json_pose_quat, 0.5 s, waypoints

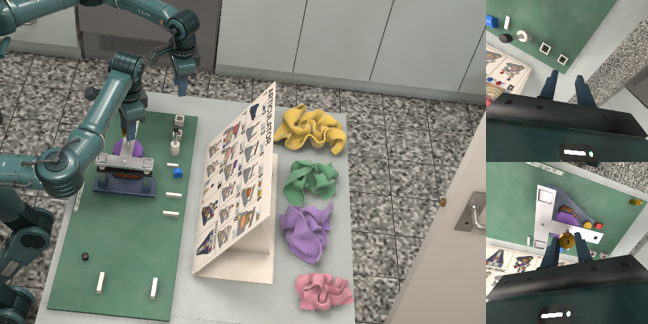R 451 55 170, 0 0 -100, -48 87 1, 29. L 556 267 136, 0 0 -100, -34 94 0, 34. Base. Camera 672 -1226 1543, 4 66 -75, 99 6 10
{"right": {"position": [0.451, 0.055, 0.170], "rotation": [0.002, 0.250, -0.968, -0.002], "gripper": 0.029}, "left": {"position": [0.556, 0.267, 0.136], "rotation": [0.001, 0.174, -0.985, 0.000], "gripper": 0.034}, "base": [0.000, 0.000, 0.000]}

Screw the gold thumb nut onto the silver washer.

{"right": {"position": [0.451, 0.057, 0.164], "rotation": [0.001, 0.252, -0.968, -0.003], "gripper": 0.000}, "left": {"rotation": [0.000, 0.169, -0.986, -0.001]}}
